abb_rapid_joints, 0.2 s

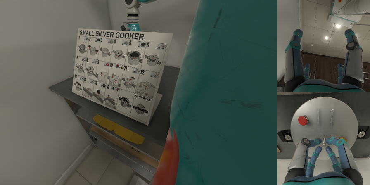R joints 52 86 -61 79 96 -79 49, 441 -574 157, 0 0 -100, 72 -69 0, 20, tips 0 -17 123, 16 0 123, 0 16 123, -16 0 123. L joints 62 81 -70 139 -98 79 -48, 301 298 155, 0 0 -100, -50 -87 0, 126, tips 0 73 123, 73 0 123, 0 -73 123, -73 0 123. Torso joints 508. Base. Head -60 38. Camera 119 -75 295, 39 -68 -62, -87 -50 0
T_ROB_R: MoveAbsJ [52.5,85.7,-61.4,79.1,95.8,-78.6,48.9], vmax, fine, tool0;
T_ROB_R: g_MoveTo 20.0;
T_ROB_R: Set_thumb [0.0,-16.9,122.7];
T_ROB_R: Set_index [16.3,0.0,122.5];
T_ROB_R: Set_middle [0.0,16.4,122.6];
T_ROB_R: Set_ring [-16.3,0.0,122.7];
T_ROB_L: MoveAbsJ [61.5,81.3,-70.0,139.0,-97.7,78.7,-47.9], vmax, fine, tool0;
T_ROB_L: g_MoveTo 126.1;
T_ROB_L: Set_thumb [0.0,72.7,123.1];
T_ROB_L: Set_index [72.8,0.0,123.1];
T_ROB_L: Set_middle [0.0,-72.8,123.1];
T_ROB_L: Set_ring [-72.8,0.0,123.1];
Set_torso [508.4];
Set_base [0.0,0.0,0.0];
Set_head [-59.9,38.0];

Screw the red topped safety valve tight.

T_ROB_R: MoveAbsJ [52.0,85.3,-61.5,78.8,95.6,-78.0,48.8], vmax, fine, tool0;
T_ROB_R: g_MoveTo 22.3;
T_ROB_R: Set_thumb [0.0,-17.7,123.0];
T_ROB_R: Set_index [17.6,0.0,123.1];
T_ROB_R: Set_middle [0.0,18.0,123.2];
T_ROB_R: Set_ring [-17.5,0.0,123.2];
Set_head [-59.8,38.0];
